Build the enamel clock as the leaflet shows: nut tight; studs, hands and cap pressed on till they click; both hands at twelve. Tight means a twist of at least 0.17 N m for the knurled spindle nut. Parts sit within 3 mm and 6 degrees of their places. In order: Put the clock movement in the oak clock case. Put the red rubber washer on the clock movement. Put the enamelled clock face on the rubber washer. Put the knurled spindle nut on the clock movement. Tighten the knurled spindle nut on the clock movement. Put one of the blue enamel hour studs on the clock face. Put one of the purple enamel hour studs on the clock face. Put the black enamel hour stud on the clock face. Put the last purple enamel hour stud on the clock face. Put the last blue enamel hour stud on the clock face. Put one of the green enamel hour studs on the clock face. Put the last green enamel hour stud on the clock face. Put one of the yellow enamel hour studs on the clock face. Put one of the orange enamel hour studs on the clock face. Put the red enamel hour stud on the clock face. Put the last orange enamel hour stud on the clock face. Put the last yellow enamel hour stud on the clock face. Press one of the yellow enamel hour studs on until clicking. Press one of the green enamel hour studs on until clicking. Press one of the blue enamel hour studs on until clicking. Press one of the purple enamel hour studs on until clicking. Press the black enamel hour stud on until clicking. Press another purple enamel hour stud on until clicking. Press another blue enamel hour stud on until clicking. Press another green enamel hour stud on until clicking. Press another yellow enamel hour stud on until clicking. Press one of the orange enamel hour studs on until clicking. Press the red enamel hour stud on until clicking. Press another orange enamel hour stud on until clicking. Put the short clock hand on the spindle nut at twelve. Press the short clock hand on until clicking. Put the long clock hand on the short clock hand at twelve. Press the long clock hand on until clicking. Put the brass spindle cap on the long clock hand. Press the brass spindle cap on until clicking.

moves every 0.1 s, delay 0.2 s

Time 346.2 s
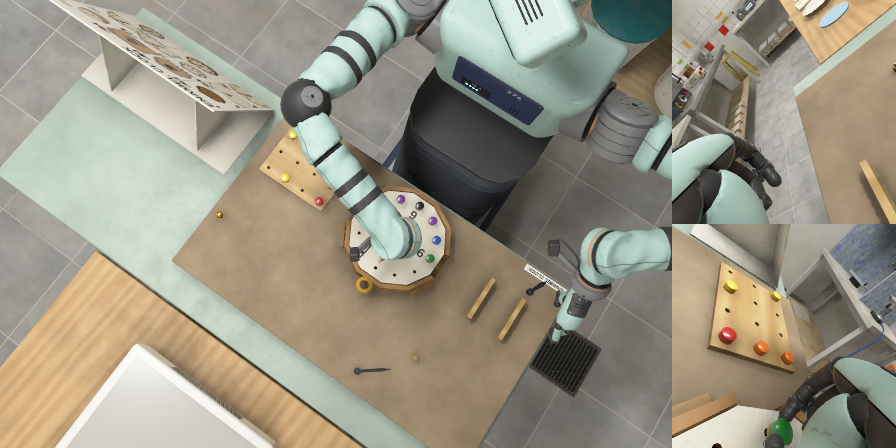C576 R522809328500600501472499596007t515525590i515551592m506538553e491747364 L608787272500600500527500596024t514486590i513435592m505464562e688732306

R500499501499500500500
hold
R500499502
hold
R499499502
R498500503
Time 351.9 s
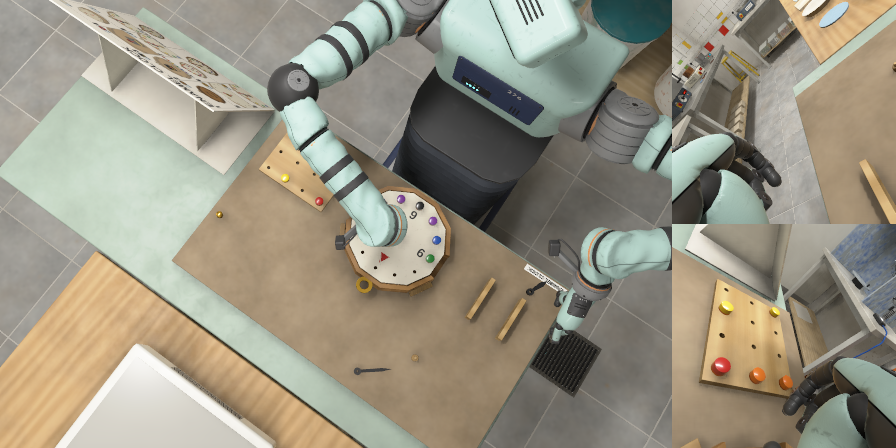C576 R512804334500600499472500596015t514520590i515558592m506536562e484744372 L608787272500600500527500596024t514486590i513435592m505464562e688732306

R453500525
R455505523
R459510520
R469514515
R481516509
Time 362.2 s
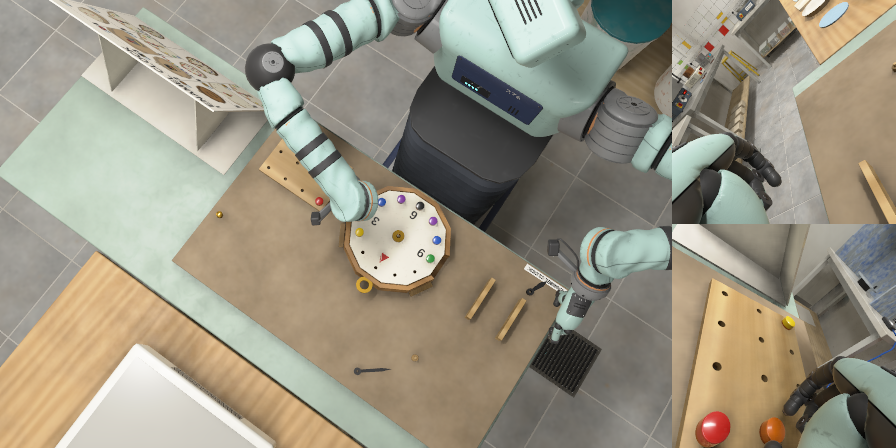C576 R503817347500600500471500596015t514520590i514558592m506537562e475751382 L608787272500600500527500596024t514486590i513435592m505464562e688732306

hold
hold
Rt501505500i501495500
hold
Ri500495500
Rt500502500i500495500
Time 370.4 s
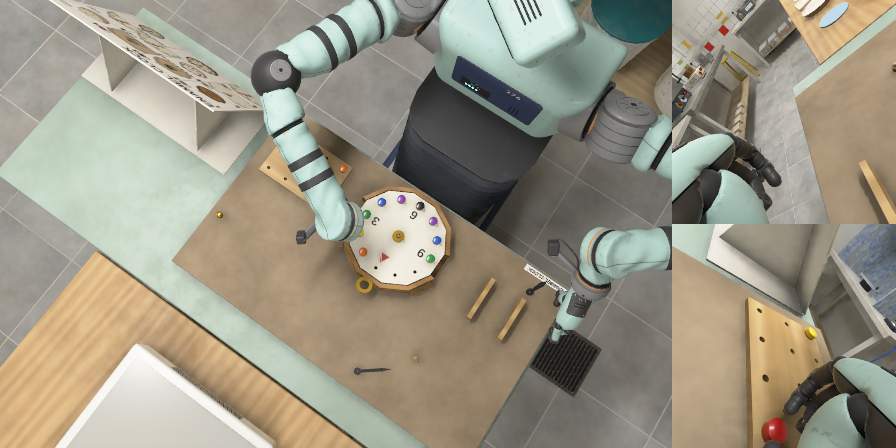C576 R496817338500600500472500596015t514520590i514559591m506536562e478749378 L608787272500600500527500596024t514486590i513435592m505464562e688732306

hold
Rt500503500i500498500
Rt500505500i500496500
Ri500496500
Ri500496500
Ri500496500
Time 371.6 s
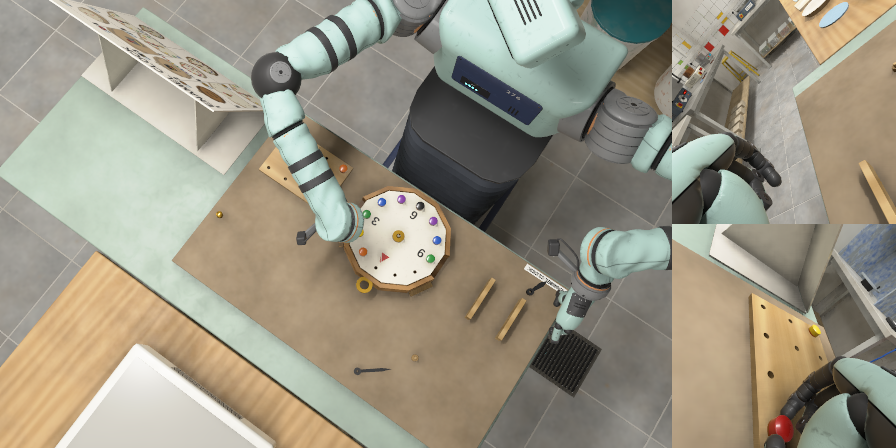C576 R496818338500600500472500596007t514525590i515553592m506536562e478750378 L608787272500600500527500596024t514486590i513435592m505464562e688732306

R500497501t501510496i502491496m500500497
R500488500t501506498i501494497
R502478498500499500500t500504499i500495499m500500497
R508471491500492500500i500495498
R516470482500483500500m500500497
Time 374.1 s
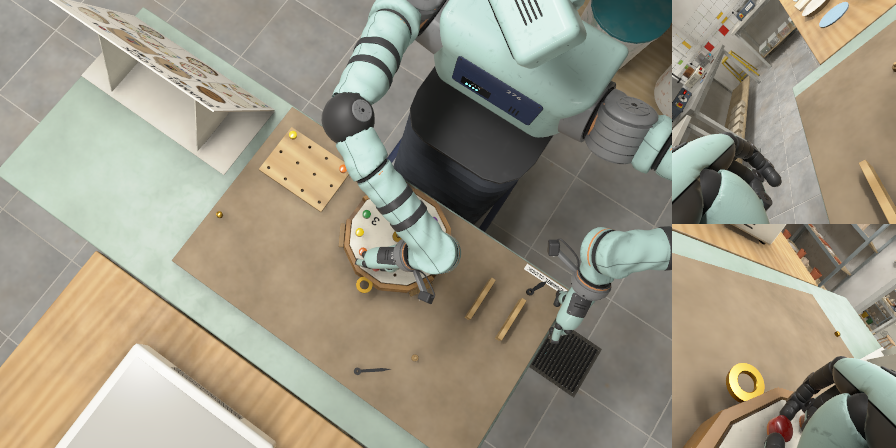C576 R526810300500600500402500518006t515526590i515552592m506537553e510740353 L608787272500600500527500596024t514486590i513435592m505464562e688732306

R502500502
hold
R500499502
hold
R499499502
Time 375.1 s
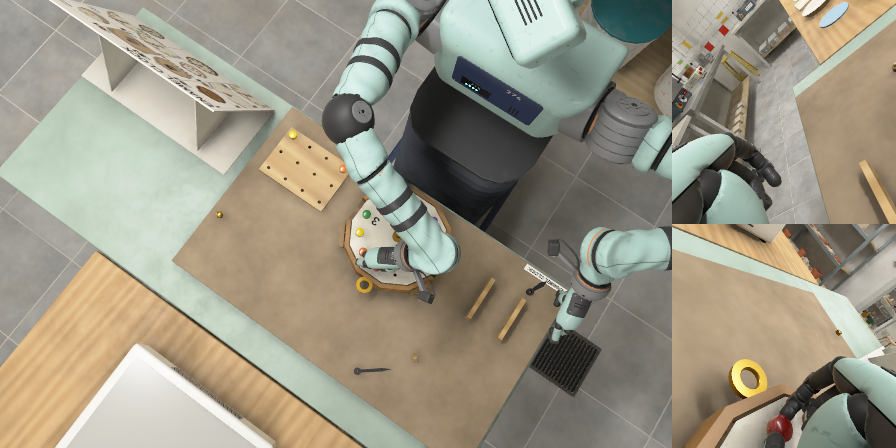C576 R526811301500600500402500518006t515526590i515552592m506537553e510740353 L608787272500600500527500596024t514486590i513435592m505464562e688732306

Ri502492496
Rt500508497i502491496
Rt500509496i502490495
Rt500507497i501492496
Rt500502499i500497499
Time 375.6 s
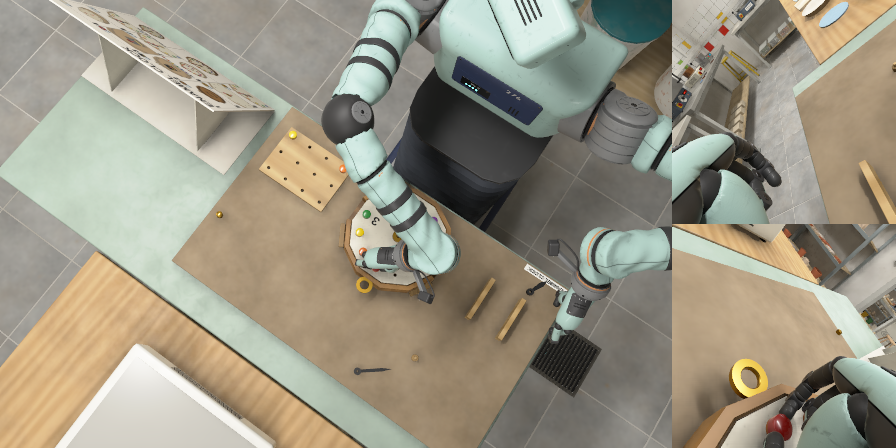C576 R526811301500600500402500518006t516526590i516552592m506537553e510740353 L608787272500600500527500596024t514486590i513435592m505464562e688732306

Rt500499500i500501500
Rt500498500
Rt500498500i500502500
Rt499497501i499503500
Rt499496500i499506500m500500501
R500499501i499506500m500499505
Rt499498500i499505500m500500505
Rm500500505
R500497502i499502500m500500505
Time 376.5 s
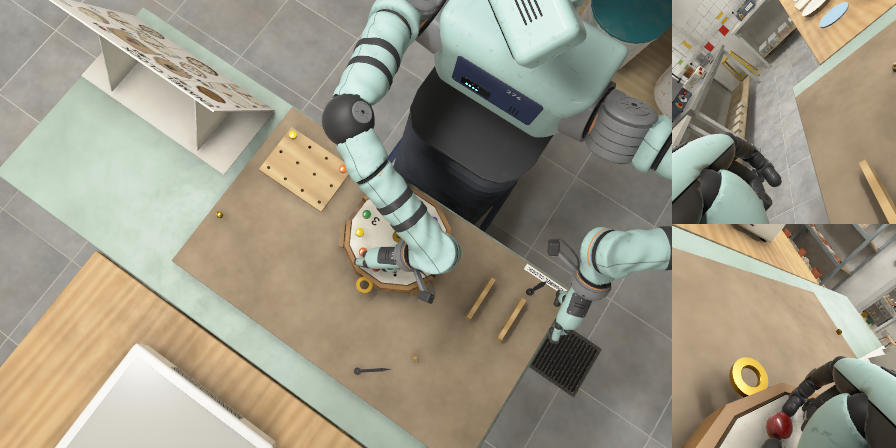C576 R526811301500600500402500518014t515521590i515558591m506537556e510740353 L608787272500600500527500596024t514486590i513435592m505464562e688732306

R499489504500501500500
R498481508500504500500i500499500m500500503e496492504
R493484523500514500500
R488491539500524500500i500498500
R486496547500529500500
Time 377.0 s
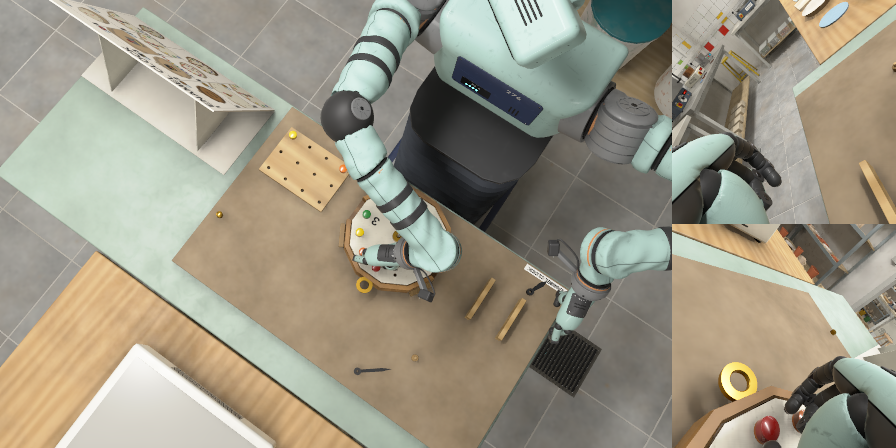C576 R526807302500600500402500521016t514520591i514560591m506537561e509738354 L608787272500600500527500596024t514486590i513435592m505464562e688732306

R486499549501530500500
R486499550501531500500
R486498550501531500500
R486499550501531500500
R486500549502530500500e465520532
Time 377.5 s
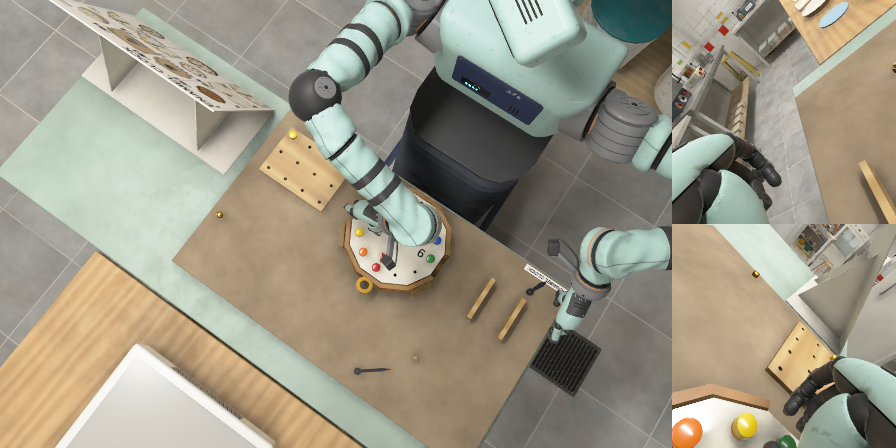C576 R518805328500600499429501571015t514520591i514558591m506537562e490739367 L608787272500600500527500596024t514486590i513435592m505464562e688732306

R486504547502527500500
R487509543501523500500
R490513532501514500500
R494514521
R498509510
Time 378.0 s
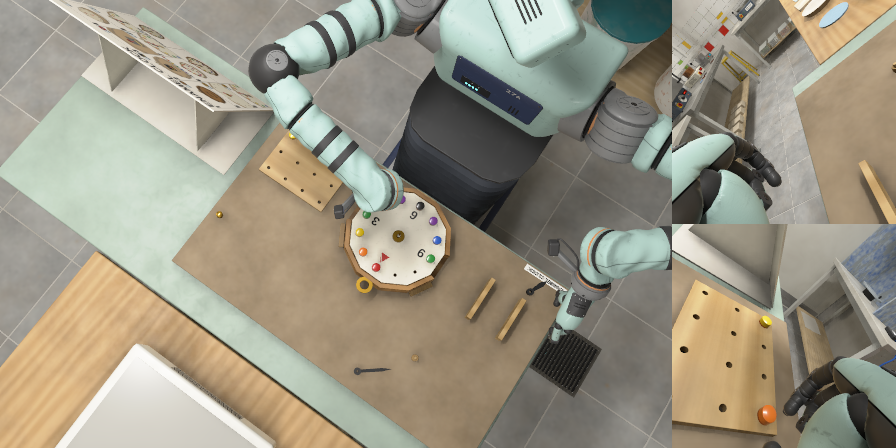C576 R511807350500600499468501595015t514520591i514558591m506537562e476748382 L608787272500600500527500596024t514486590i513435592m505464562e688732306

R500502504
hold
hold
R500506503
R500513504
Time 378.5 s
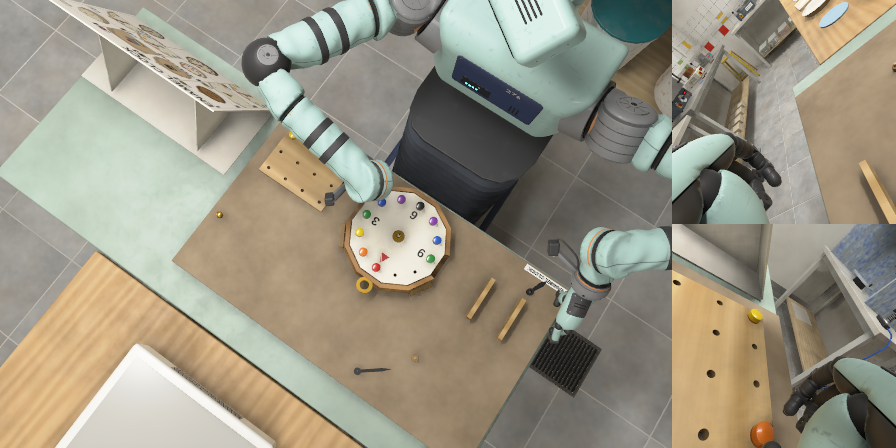C576 R510811356500600500472500596015t514520591i514558591m506537562e473751386 L608787272500600500527500596024t514486590i513435592m505464562e688732306

R500514503
R500511502
R501505502
R501501501
hold
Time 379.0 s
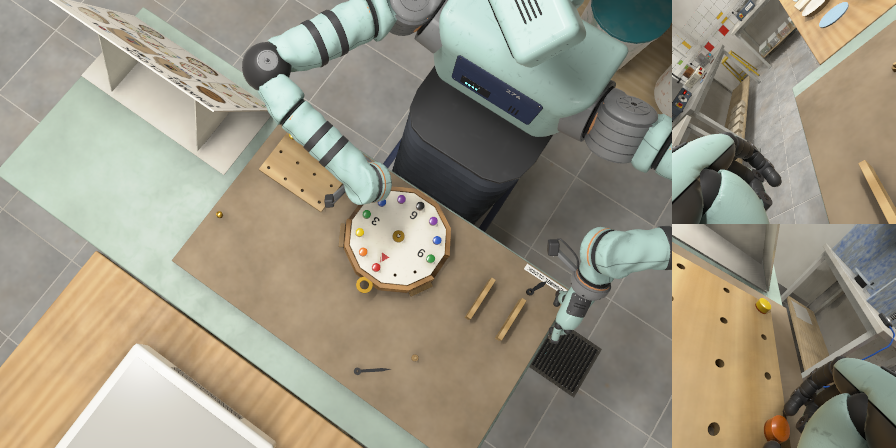C576 R510817357500600500472499596015t514520591i514558591m506537562e473755386 L608787272500600500527500596024t514486590i513435592m505464562e688732306

hold
Rt500502500i500498501
Rt500504500i500496501
Ri500495501
Rt500504500i500495500
Ri500495500
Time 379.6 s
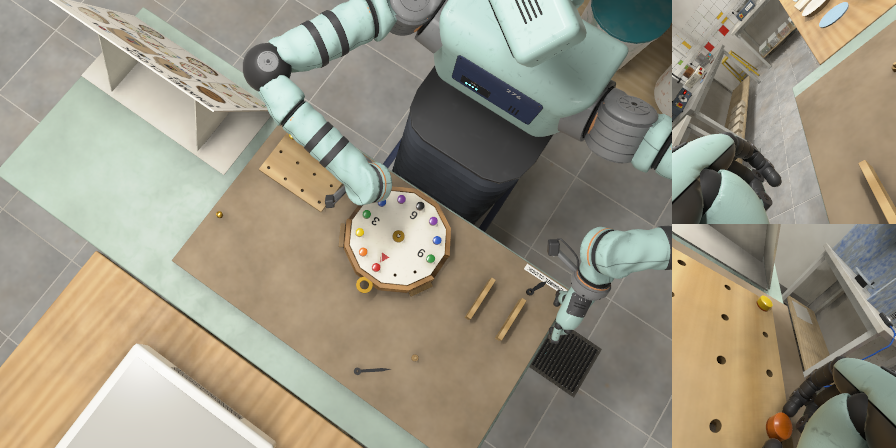C576 R510818357500600500472500596011t514523591i514555592m506537562e473756386 L608787272500600500527500596024t514486590i513435592m505464562e688732306

Ri500495500
Rt500499499i500499499
Rt501503498i501496498m500500499
Rt501508496i502492496m500500497
hold
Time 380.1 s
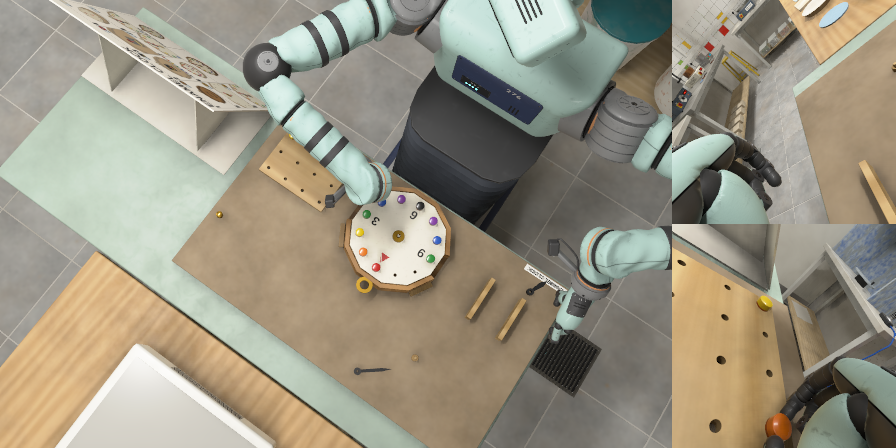C576 R510818357500600500472500596008t514524591i515552591m506537562e473756386 L608787272500600500527500596024t514486590i513435592m505464562e688732306

Rt501505498i501494497m500500497
Rt500504498i500495497m500500497
Rt500501499i500497498
Ri500497499m500500497
R500497501
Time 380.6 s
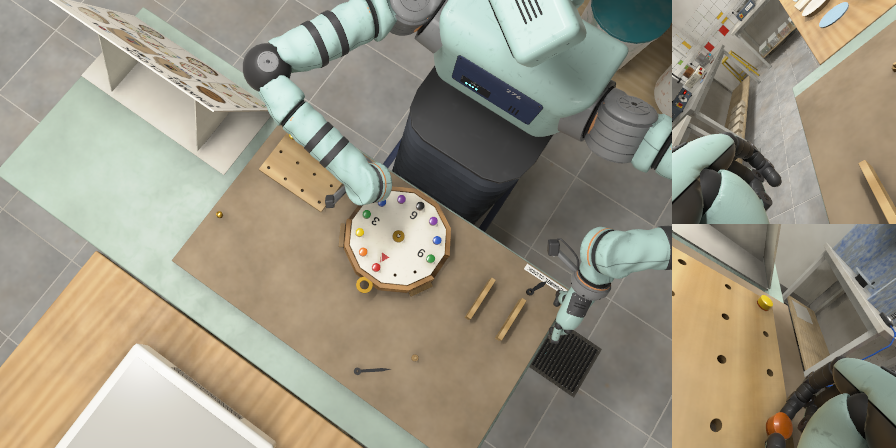C576 R510818357500600500472500596006t514526590i515552591m506537557e473756386 L608787272500600500527500596024t514486590i513435592m505464562e688732306

R500487502t501503499i501495499m500500498
R501476501500499500500m500500498
R505467493500493500500
R510465482500486500500
R514476470500478500500t500504499i501495498m500501499
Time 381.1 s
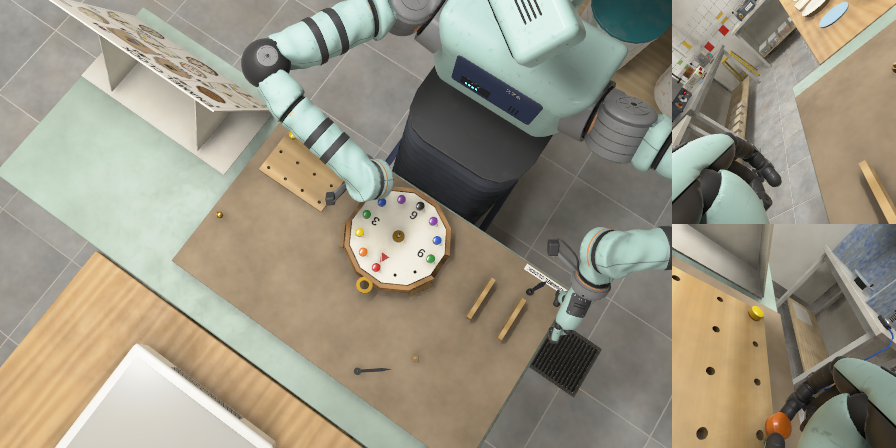C576 R510811356500600500470500595006t515525590i515551591m506537554e473752386 L608787272500600500527500596024t514486590i513435592m505464562e688732306

R516490460500471500500
R518496456500468500500e535482464
R519496455500467500500t500506498i501494497e534486469
R519498455499467500500t500507497i501493496
R519500455499467500500t501508497i501492496
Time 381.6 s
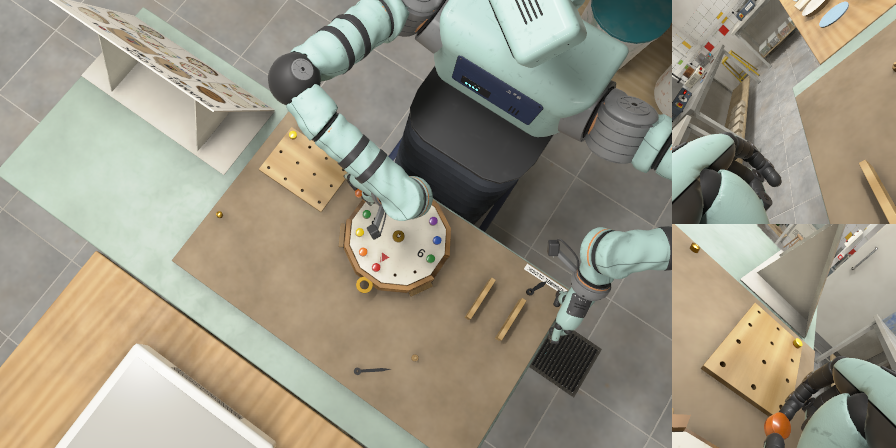C576 R519803336500600501429499570007t515525590i516551592m506538553e487737371 L608787272500600500527500596024t514486590i513435592m505464562e688732306

R518500454499467499500t501509496i501491495
R517499453498466499500t501510496i502490495
R518498455498466500500
R519499458498468500500t501511496i502489495
R516505466498473499500t501511495
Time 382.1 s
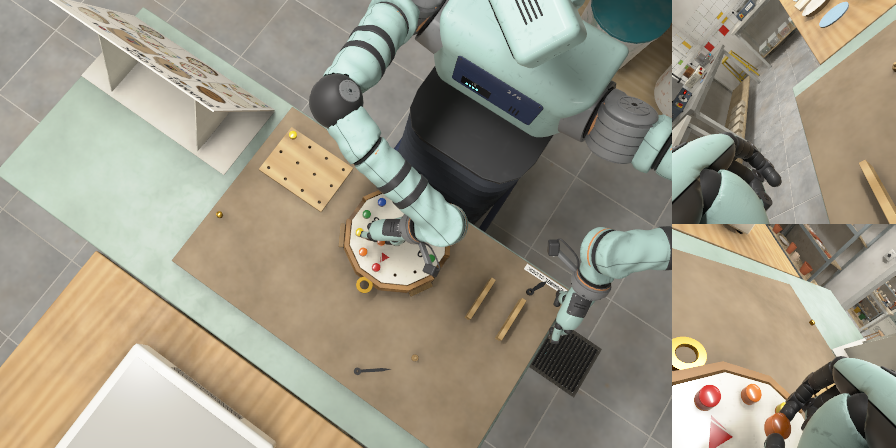C576 R529803310500600501401499515006t515525590i516551591m506538553e505733358 L608787272500600500527500596024t514486590i513435592m505464562e688732306

R511510476498480499500e506516492
R506514488499489499500e502517494
R501515497e500515496
R499508501t502510496i501491495
R500502502t501506498i500494497m500500499
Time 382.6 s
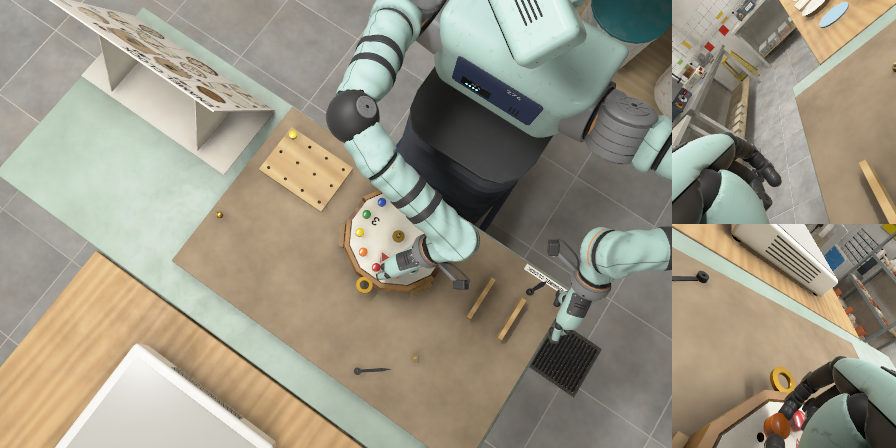C576 R536808297500600501402500479006t514525590i516550592m506538553e512737353 L608787272500600500527500596024t514486590i513435592m505464562e688732306

R500499502499500500500t501505498i500495497
R500499501
hold
R500500503
R500501504
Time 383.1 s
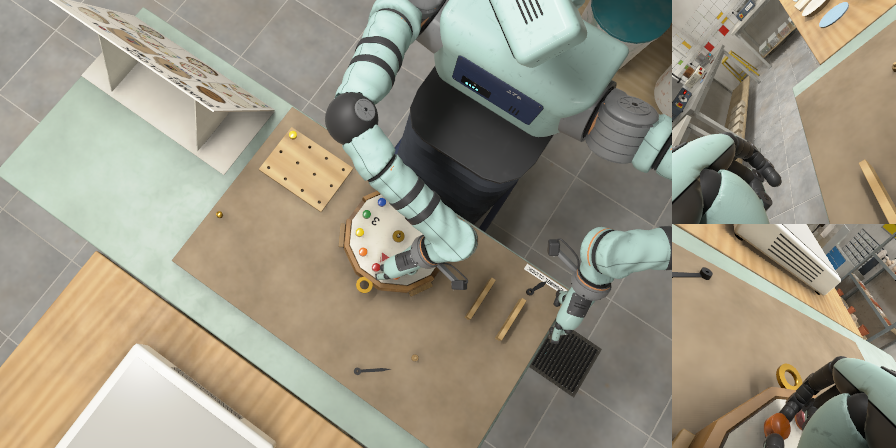C576 R535809296500600500402500479007t515525591i515550592m506538552e511739353 L608787272500600500527500596024t514486590i513435592m505464562e688732306

hold
R500500501
R501500501
R501500502
R500499503
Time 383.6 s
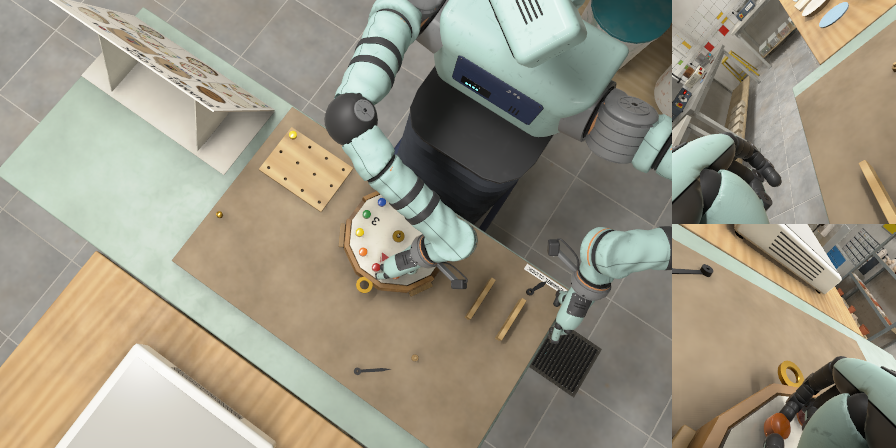C576 R536810297500600500402500479007t515525591i515550592m506538552e511739353 L608787272500600500527500596024t514486590i513435592m505464562e688732306

R500499503
R499499502
R499500501
hold
R500500501
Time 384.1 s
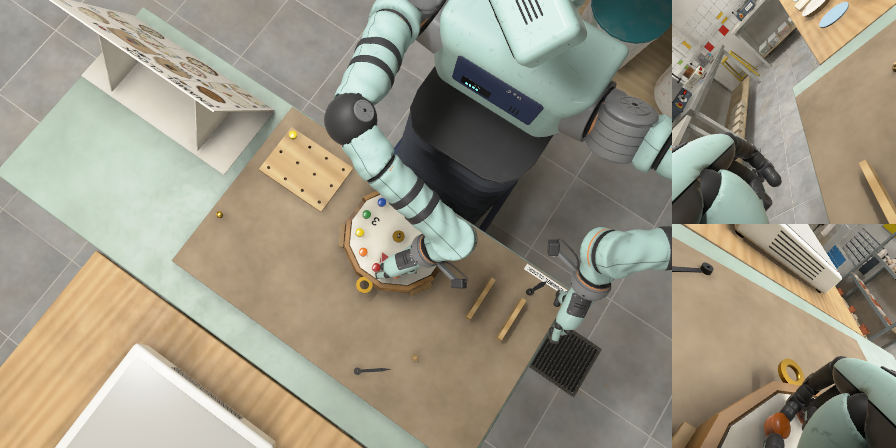C576 R536811297500600500402500479007t515525590i515551592m506538552e511740353 L608787272500600500527500596024t514486590i513435592m505464562e688732306

hold
hold
R500500501
hold
R500499502i501494497
Rt500506498i501493497
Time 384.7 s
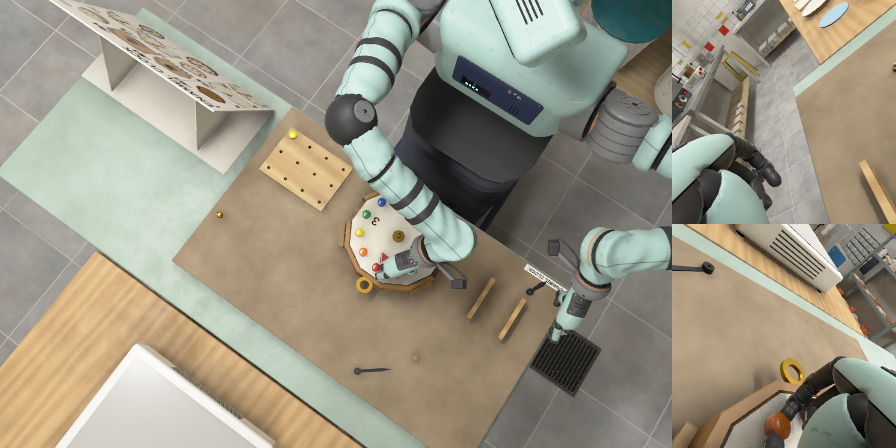C576 R536811297500600500402500479007t515525590i515551591m506538552e511740353 L608787272500600500527500596024t514486590i513435592m505464562e688732306

Rt500503499i501496498
Rt500501500i500499500
Rt500499500i500501500
Rt500498500i500502500
Rt500497500i500503500
Rt500497500i500503500
Rt499495500i499506500m500500502
Rt500497500i499506500m500499505
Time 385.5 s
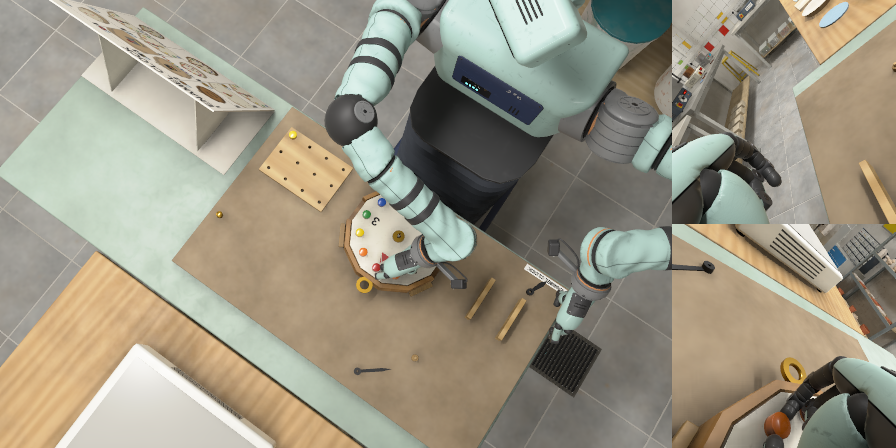C576 R536811297500600500402500479009t515524590i515552592m506538552e511740353 L608787272500600500527500596024t514486590i513435592m505464562e688732306

Rt499498500
Rm500500505
R500497501m500500505
R499488503500501500500m500500505
R496479507500503500500
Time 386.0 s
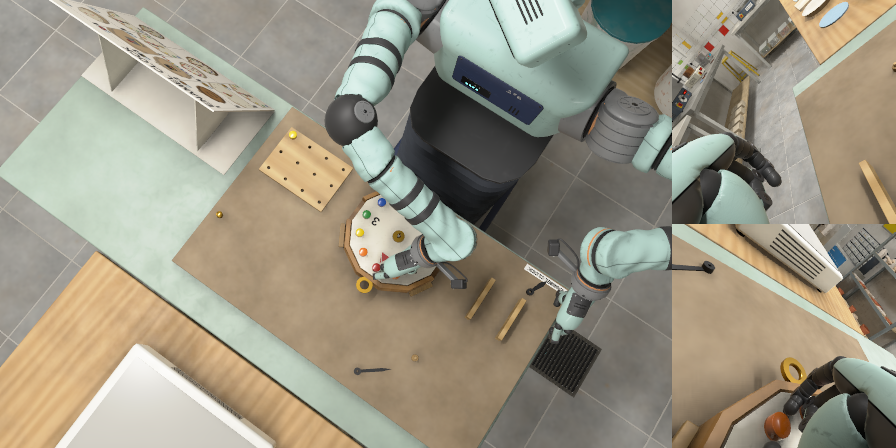C576 R536811297500600500402500479016t514520590i514559591m506537558e511740353 L608787272500600500527500596024t514486590i513435592m505464562e688732306

R486483522500512500500
R476492538500521500500i500499500
R471497545500524500500
R469498545501525500500e471500518
R470498545501525500500
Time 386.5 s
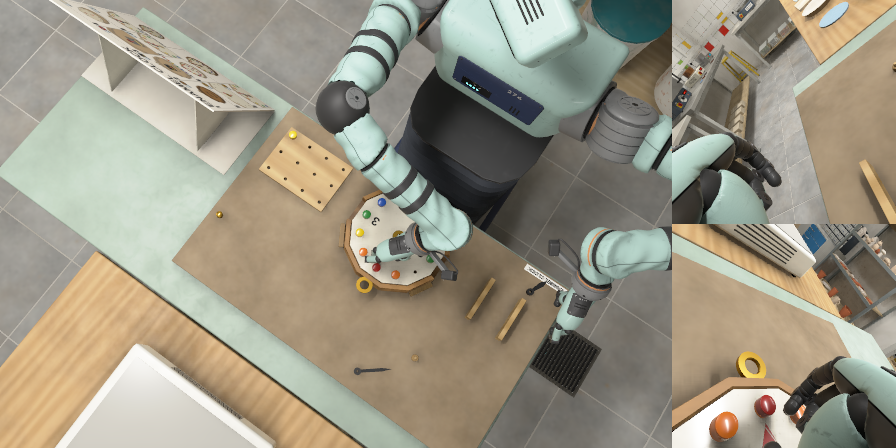C576 R529805308500600499400500500015t514520590i514559591m506537562e502733359 L608787272500600500527500596024t514486590i513435592m505464562e688732306

R472498545501526500500
R473498544501526500500
R473499543501526500500
R471501544501526501500
R469502546502526501500e470509535
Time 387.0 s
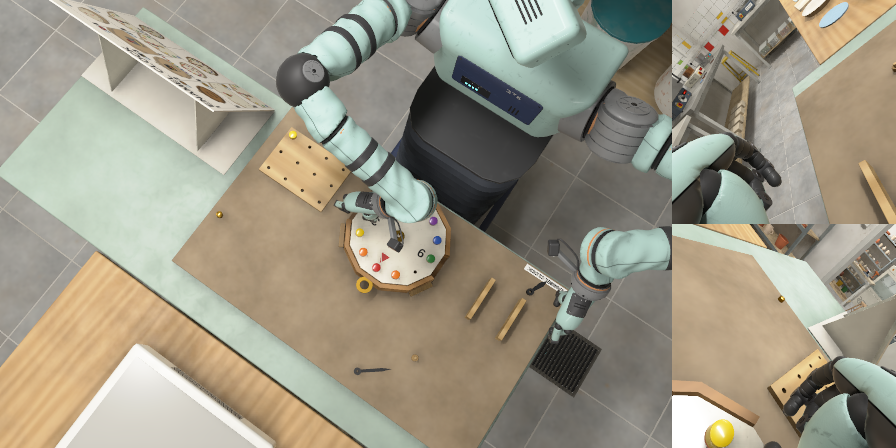C576 R514805330501600499409501541015t514520590i514558591m506537562e489734370 L608787272500600500527500596024t514486590i513435592m505464562e688732306

R467501547502526500500
R466501547501525500500
R468500547501525500500
R470499547501525500500
R472502544501523500500
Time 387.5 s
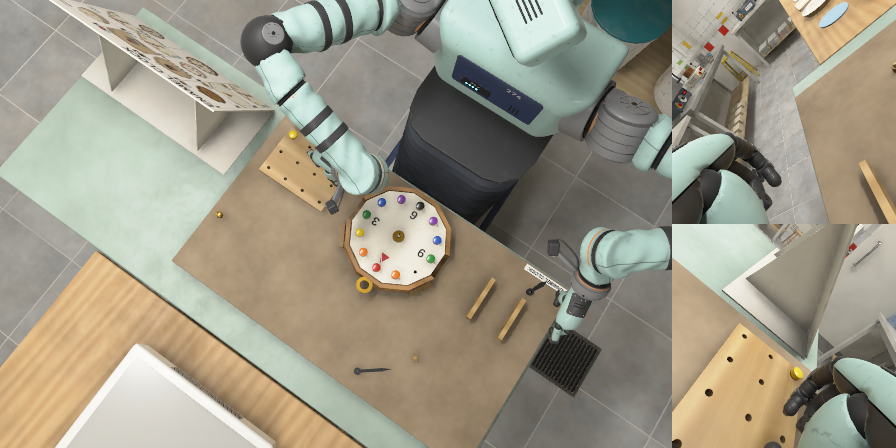C576 R497806354500600499438501579015t514520590i514558591m506537562e473737391 L608787272500600500527500596024t514486590i513435592m505464562e688732306

R476506540501520500500
R482512529501512501500
R489515516
R495509507
R499502502500500500500
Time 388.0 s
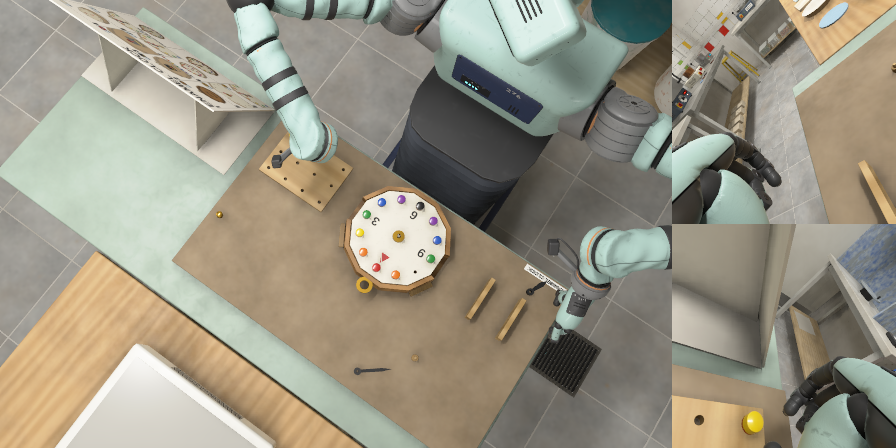C576 R483809375500600500471500596015t514520590i514558591m506537562e466739415 L608787272500600500527500596024t514486590i513435592m505464562e688732306

hold
hold
R500504502
R498510502
R498512502
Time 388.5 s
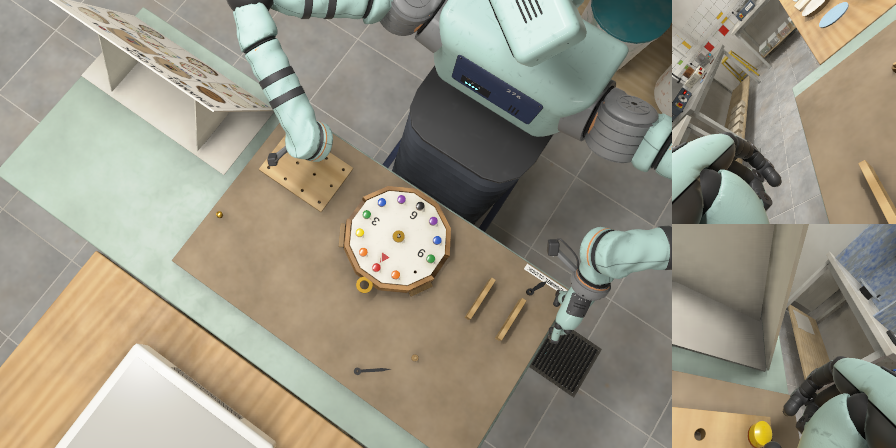C576 R482812376500600500472500596015t514520590i514558591m506537562e466741416 L608787272500600500527500596024t514486590i513435592m505464562e688732306

R499512501
R500507501
hold
R501498501
hold
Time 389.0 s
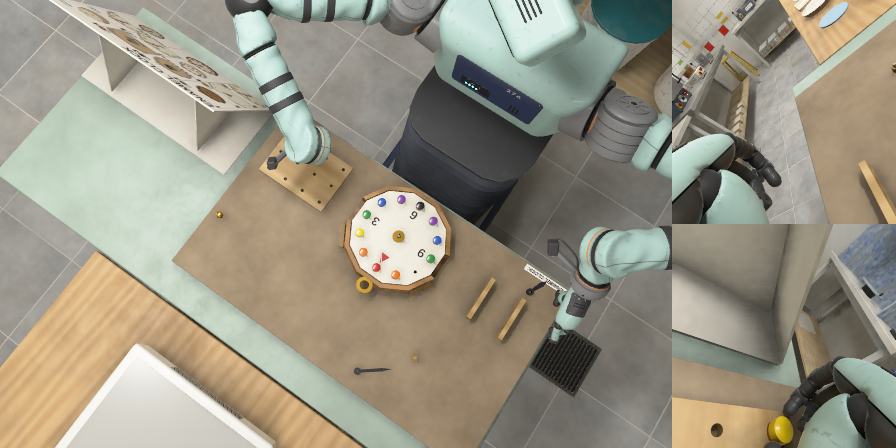C576 R481818377500600500472500596015t514520590i514558591m506537562e465744415 L608787272500600500527500596024t514486590i513435592m505464562e688732306

hold
hold
Rt501505500i501495500
hold
Ri501495500
Ri500495500
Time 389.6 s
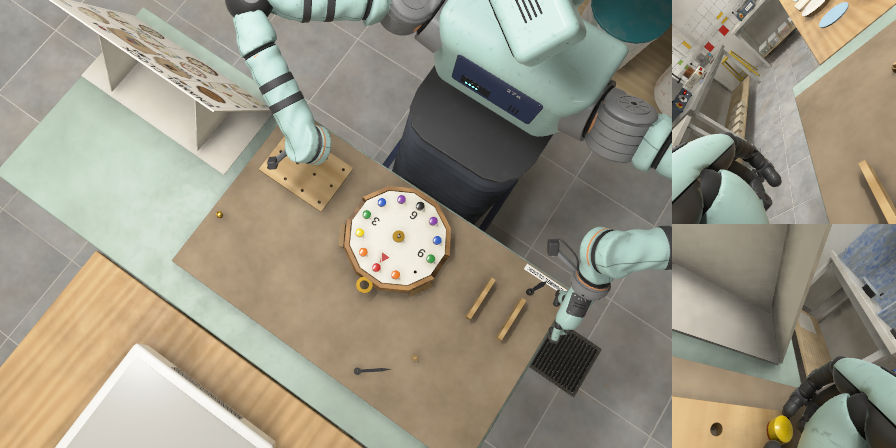C576 R481817377500600500472500596010t514523591i515555591m506537562e465744415 L608787272500600500527500596024t514486590i513435592m505464562e688732306

Rt500502500i500495500
Rt500498500i500499500
Rt500502498i501497498m500500499
Rt500507497i501494496m500500497
Rt501510496i502491495
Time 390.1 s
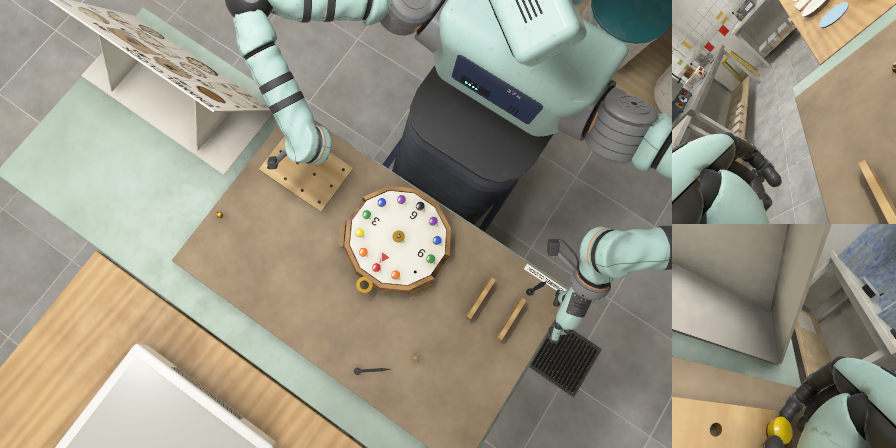C576 R481817377500600500472500596008t515524590i515551592m506537562e465744415 L608787272500600500527500596024t514486590i513435592m505464562e688732306

Rm500500497
Ri502491496m500500497
Rt500505498i500494498
Ri500495498m500500497
hold
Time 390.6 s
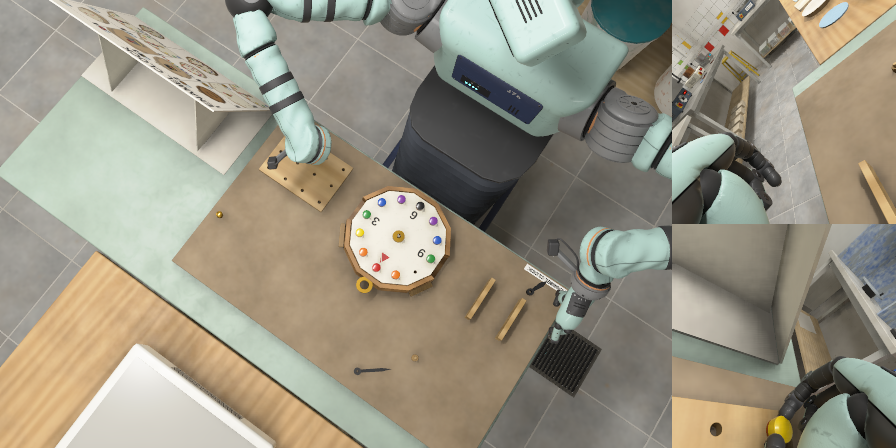C576 R481817377500600500472500596006t515525590i516551592m506537557e465744415 L608787272500600500527500596024t514486590i513435592m505464562e688732306

Rt501504498m500500498
R500493501m500500498
R500482501
R504470498
R510462492500498500500m500501498
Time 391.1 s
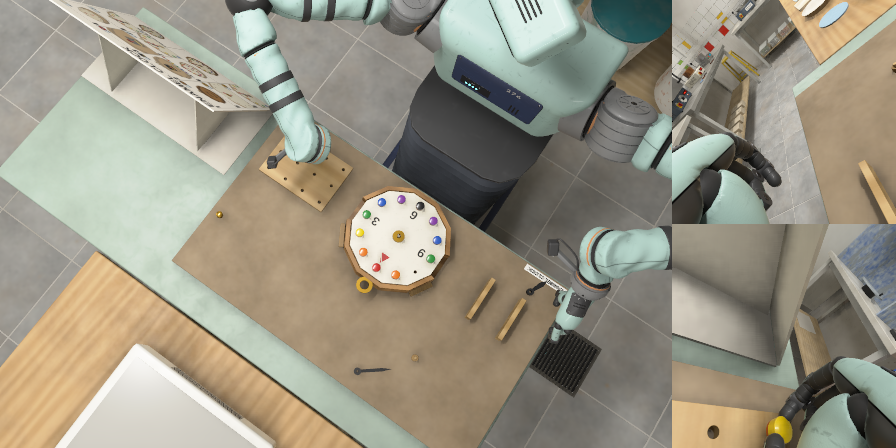C576 R481814377500600500472500596007t515525590i515551592m506537554e466742416 L608787272500600500527500596024t514486590i513435592m505464562e688732306

R518468481500494500500t500505498i501494497
R527484468500491500500t500506498i501493497
R532495460500490500500t500505498i501494497
R533498459500489500500t500507497i501493496
R533499461500489500500t500508497i501492496e517504451
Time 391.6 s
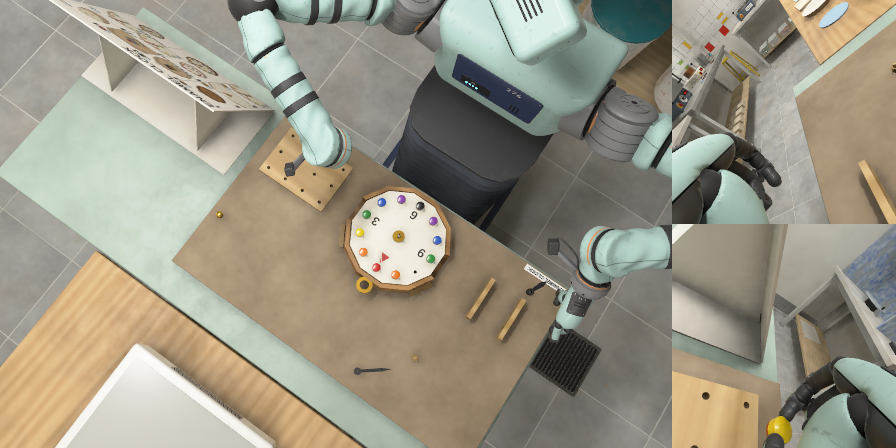C576 R491802366500600500462500593007t515525590i515551592m506538552e468736407 L608787272501600500527500596024t514486590i513435592m505464562e688732306

R534498461500489500500t501509496i502491495e521505452
R534499462499489499500t501510496i502490495
R532502462499488499500t501510495i502489494
R532503461499488500500
R534501459499489500500
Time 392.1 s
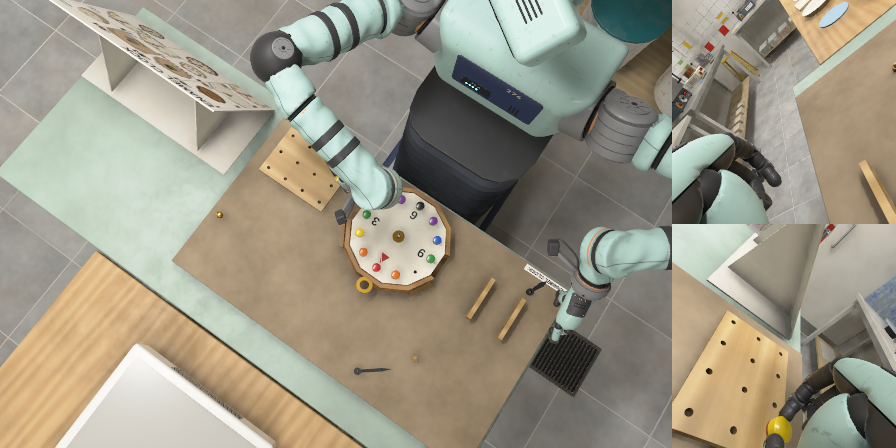C576 R510802342500600501442499581007t515525590i515551592m506538552e482737376 L608787272500600500527500596024t514486590i513435592m505464562e688732306

R535501459499489499500
R533503459499489499500
R532502460498488500500
R532501461498488500500e543506475
R533499463499489499500e545507478
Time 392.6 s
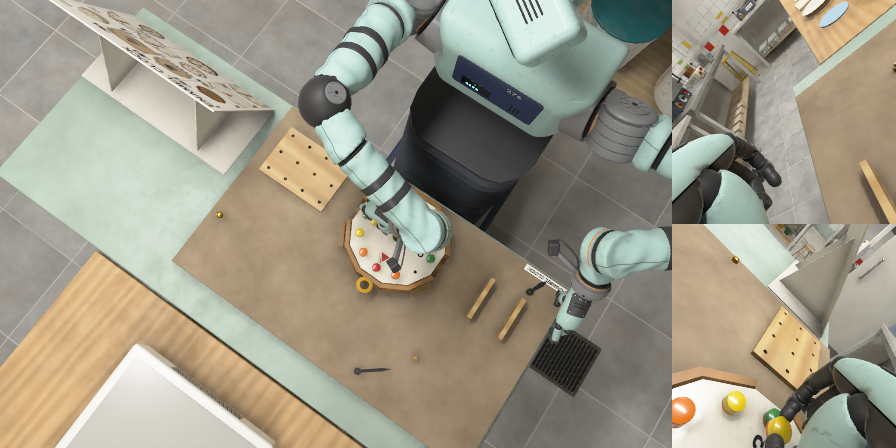C576 R529804319499600501426499567007t515525590i515551592m506538552e505737357 L608787272500600500527500596024t514486590i513435592m505464562e688732306

R533497464499489499500e547506482
R529500469498490500500
R521506476498492500500
R512511485498495500500
R505513493
